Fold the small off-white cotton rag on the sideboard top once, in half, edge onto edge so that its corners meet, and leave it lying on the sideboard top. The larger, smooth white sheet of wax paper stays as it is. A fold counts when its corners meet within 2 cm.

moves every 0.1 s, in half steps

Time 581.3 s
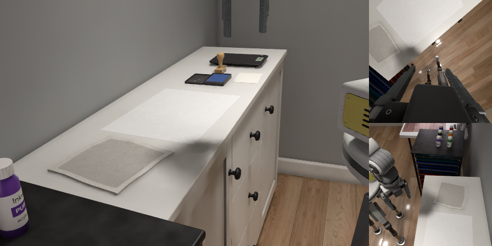C522 R529539470500600500592500540080e578425420

R500500500500500500464
R477514481500496500500
R441536449500490500500
R417554426500484500500
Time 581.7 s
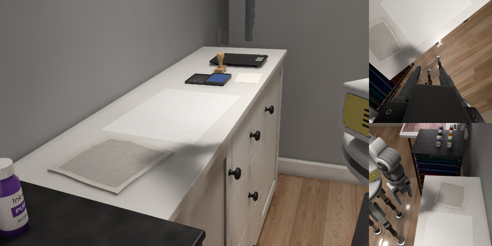C522 R522544463500600500590500544044e575426421

R410560419500482500500
R409560422500480500500
R409560422500480500500
R413562424500482500500
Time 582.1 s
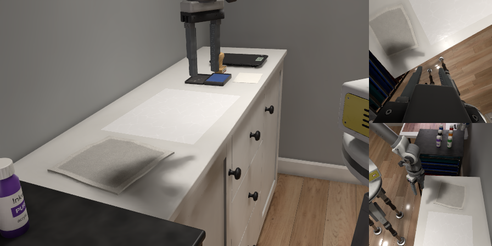C522 R503556447501600500583499556044e561433422

R418562425499482503500
R420562429499480503500
R422560432500480500500
R427560436500482500500
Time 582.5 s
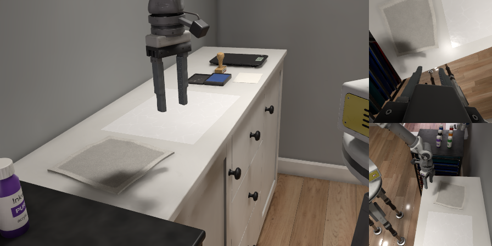C522 R486569433501600500574499567044e545443420

R432558440501482502500
R437558445499482503500
R438556446498482501500
R445554451500484500500
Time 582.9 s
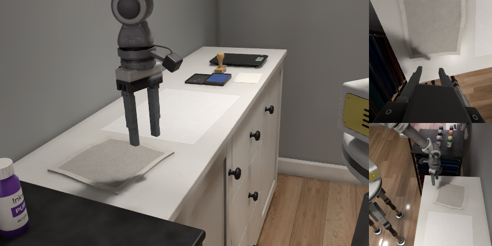C522 R473581421501600500565500576044e533454417

R451550457501486502500
R456548461501486502500
R459544466498486501500
R464540468500488500500
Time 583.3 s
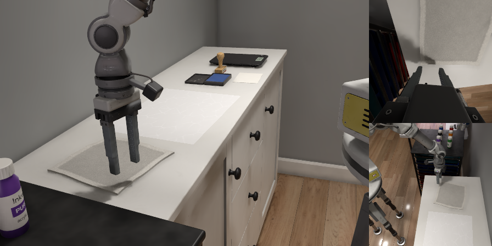C522 R464591414501600500557500582044e525465413

R470536474501488502500
R479526480
R490512492498496501500
R497502499
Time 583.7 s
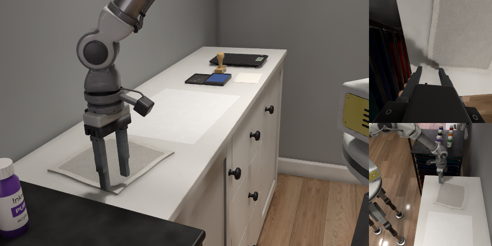C522 R460595410500600500553500585044e521471411

R501500502500500500500
hold
hold
R501502502500500500480
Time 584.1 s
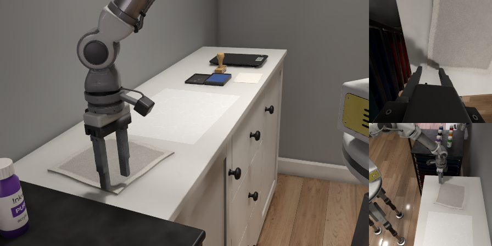C522 R460595410500600500553500585043e521471411

R501506502
R502508503
R501510506
R501510506
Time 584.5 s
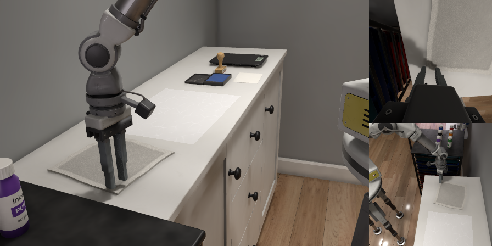C522 R461597411500600500553500585024e521472411

R503512505
R503510505
R502510503
R499510503
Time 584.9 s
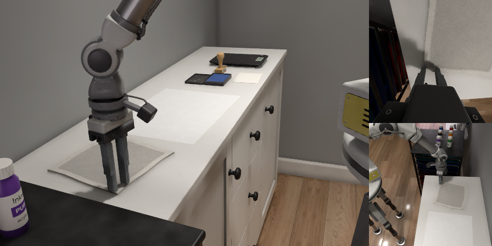C522 R461599412500600500553500585024e520474412

R500512500
R500514500
R500514500
R500498500
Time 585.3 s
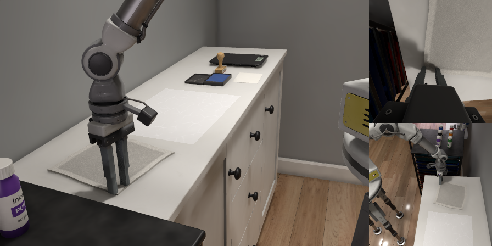C522 R461600412500600500553500585024e520475412

hold
R500502500
hold
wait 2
R502502503500500500490
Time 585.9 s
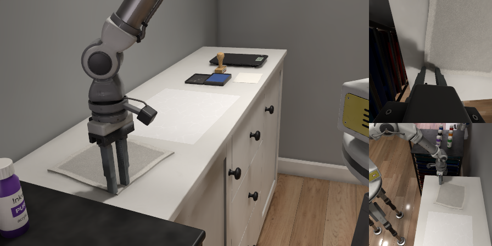C522 R461600412500600500553500585024e520474412

R503504505500500500490
R505504509500500500490
R504504507500500500493
R505504509500500500493
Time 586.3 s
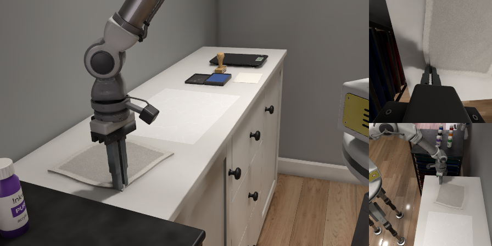C522 R462600414500600500553500585005e520474413

R504504507
R504504507500500500495
hold
hold
hold
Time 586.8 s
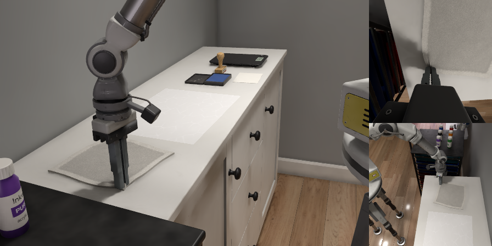C522 R462600414499600500553500585003e520474413

R500480507
R499456514501500497500
R497440530
R497442541
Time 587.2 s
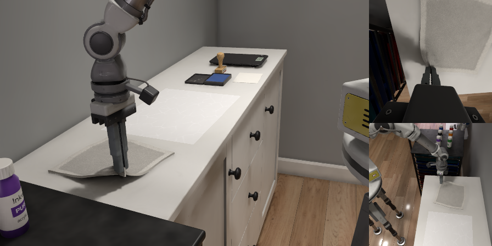C522 R462591419500600500553499585003e523469415

R498444552
R504450558
R513460560
R520474553
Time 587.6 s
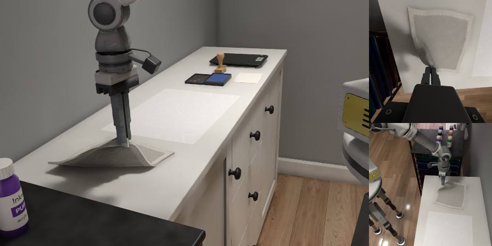C522 R464582430500600500553500585003e528464421

R529492545
R536508537
R539522526
R540530516
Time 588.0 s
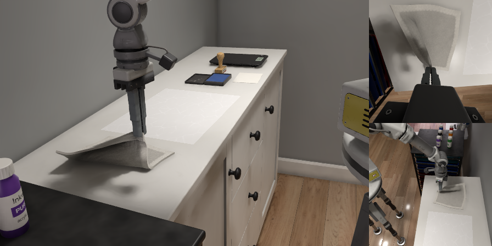C522 R471584437500600500553500585003e531461425

R536534506
R531532505
R517520501
hold
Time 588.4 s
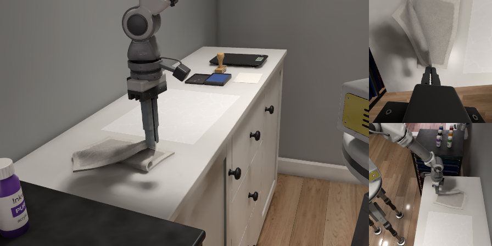C522 R476589438501600500553500585003e532462427

R502502499
hold
R500500500
R500500500
R509500507
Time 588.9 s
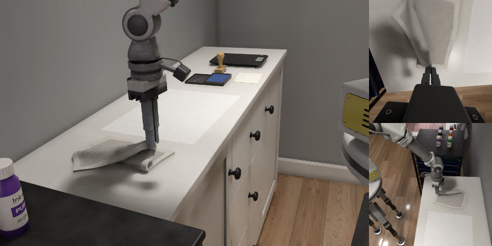C522 R476589438501600500553499585003e531462427

R521502515498500501500
R522508517
R517518513
R510526506
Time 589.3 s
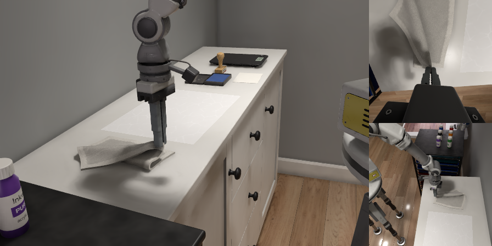C522 R480592441500600499553500585003e533461429

R505526504
R501516502
hold
R500500500
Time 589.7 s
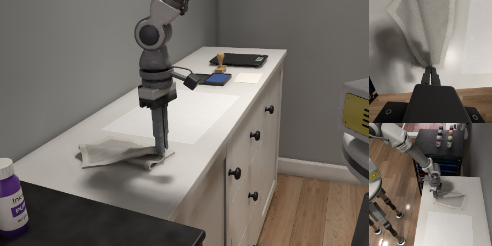C522 R481595441500600499553500585003e532464430

hold
hold
R504498507501500502521
R508496514
R507484512
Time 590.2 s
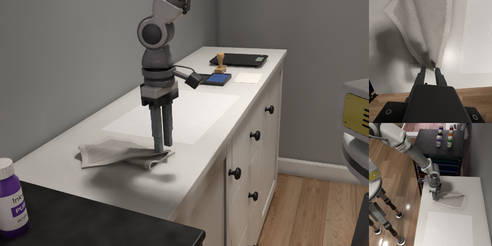C522 R482594443499600500553500585024e532463431

R498474504500498500518
R465468495502482499500
R431472490502466499500
R402484484499452498500
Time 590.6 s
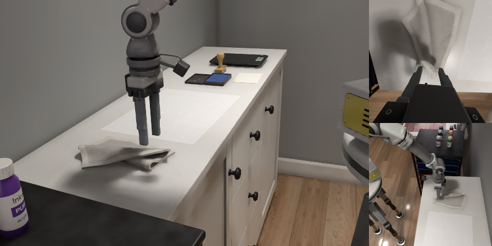C522 R472588442500600501538500592042e532463430

R389496485500444500500
R381508485500442500500
R383518484500444500500
R401524487501452502500
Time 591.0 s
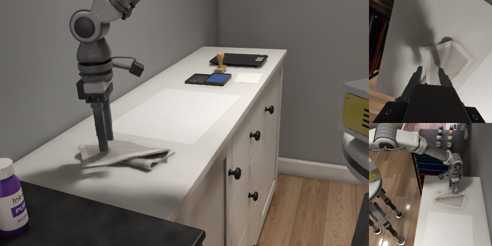C522 R449590439501600500499500600042e523481429

R421526489499460503500
R455516494501478502500
hold
hold
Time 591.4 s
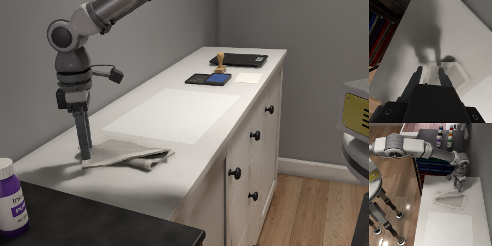C522 R441593437500600500485500599042e518495426

hold
hold
R499516510498496501482
R499530514498494501500
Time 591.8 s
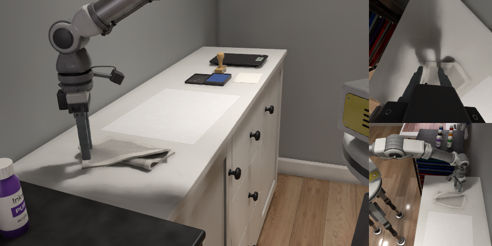C522 R441595439500600500483500599032e518496426

R500534512500494500500
R498524504
R500520500
R500516500500500500490
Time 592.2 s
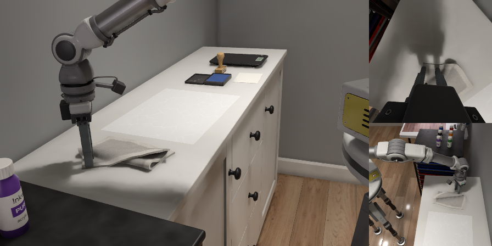C522 R440600440500600500481500598017e517501427

R499508503
R499506505500500500493
R499506510
R501506509500500500495
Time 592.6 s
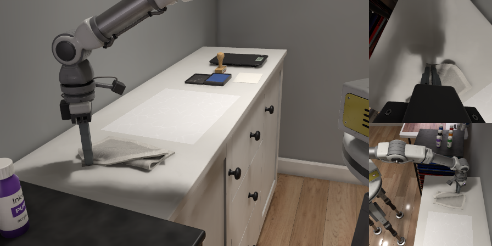C522 R440600441499600500481500598003e517502427

R501506509
R501506509
hold
R500500504500502500500
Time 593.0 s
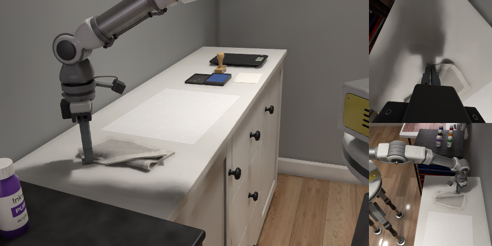C522 R440600442499600500481500598003e517503427

R502476503500506500500
R505446504499512498500
R511428507500530500500
R519432512500550500500
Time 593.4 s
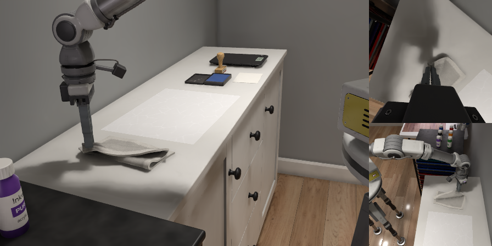C522 R441590443499600500496500600003e519495428

R527444519499560498500
R529456518499558498500
R522474513500536500500
R508490505500514500500
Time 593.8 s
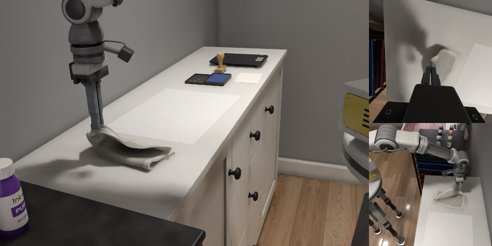C522 R446582446499600500528500596003e522483430

hold
hold
hold
R497508530500514500500
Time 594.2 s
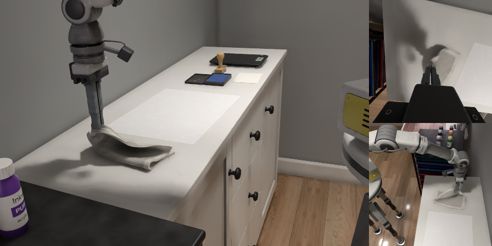C522 R446582446500600500528500596003e522483430

R494518560499528498500
R492534572499534498500
R490544564500530500500
R490552553502520503500
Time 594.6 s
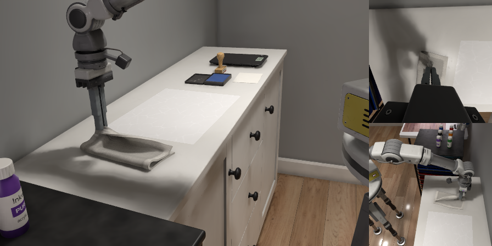C522 R444589460500600500549500587003e521496433

R491548540503512505500
R496530521503506505500
R498512508
hold
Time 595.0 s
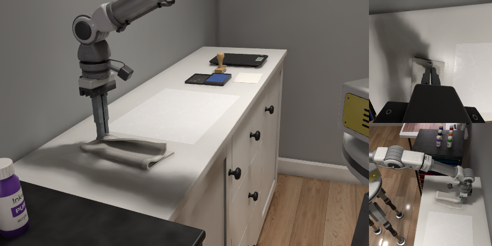C522 R444595464498600501552500585003e521503435

hold
R500500500500500500529
R498498497
R497500495502500499537
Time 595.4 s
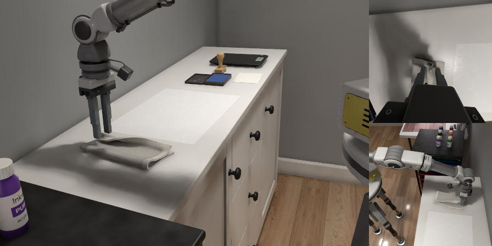C522 R443595464498600501552500585032e521503435

R498502492
R501506497
R512510509498500497500
R525512522497500495500
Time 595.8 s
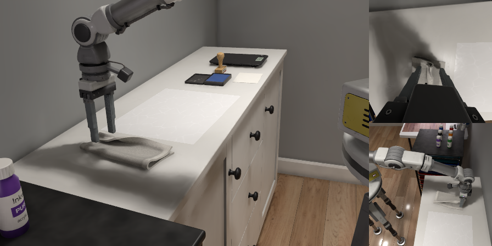C522 R444596464499600501552499586048e520504434

R539510530
R547502528
R558498515
R562498495
